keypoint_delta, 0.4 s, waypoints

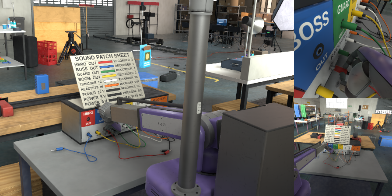R -191 710 1690, -42 87 27, 75 17 64, 0, tips 18 35 104, 19 58 103, 7 32 71, -8 29 64, -17 31 57. Base. Camera 751, 1 28 96, 100 -4 0

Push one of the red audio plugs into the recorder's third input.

R493500507500500500500500500t503518488i504484489m500500499r500500499l500500501 B500501500
